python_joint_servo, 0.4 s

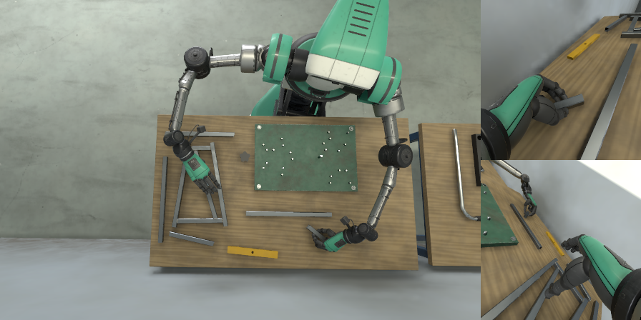R joints 88 80 -63 87 134 -57 -56, 584 -358 156, 28 33 -90, 58 69 43, 96, tips 15 -12 123, 21 106 124, 4 106 125, -13 107 122, -28 104 102. L joints 85 32 -60 54 95 -58 -6, 718 150 18, -13 -41 -90, -92 40 -5, 14, tips 14 -32 124, 25 -60 125, 5 -61 125, -10 -40 61, -21 -40 55. Torso joints 151. Base. Camera 616 -229 1200, -12 -2 -99, -22 97 0
right.servo_j([1.533, 1.404, -1.102, 1.516, 2.345, -0.998, -0.970])
right.gripper.move(0.096)
right.move_thumb(0.015, -0.012, 0.123)
right.move_index(0.021, 0.106, 0.124)
right.move_middle(0.004, 0.106, 0.125)
right.move_ring(-0.013, 0.107, 0.122)
right.move_little(-0.028, 0.104, 0.102)
left.servo_j([1.485, 0.555, -1.055, 0.942, 1.656, -1.016, -0.104])
left.gripper.move(0.014)
left.move_thumb(0.014, -0.032, 0.124)
left.move_index(0.025, -0.060, 0.125)
left.move_middle(0.005, -0.061, 0.125)
left.move_ring(-0.010, -0.040, 0.061)
left.move_little(-0.021, -0.040, 0.055)
torso.move(0.151)
base.move(0.000, 0.000, 0.000)

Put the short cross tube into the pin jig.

right.servo_j([1.533, 1.406, -1.102, 1.517, 2.346, -0.998, -0.970])
left.servo_j([1.513, 0.561, -1.049, 0.957, 1.649, -1.044, -0.076])
left.gripper.move(0.000)
left.move_thumb(0.019, -0.058, 0.114)
left.move_index(0.021, -0.046, 0.120)
left.move_middle(0.006, -0.049, 0.120)
left.move_ring(-0.010, -0.041, 0.058)
left.move_little(-0.021, -0.041, 0.052)
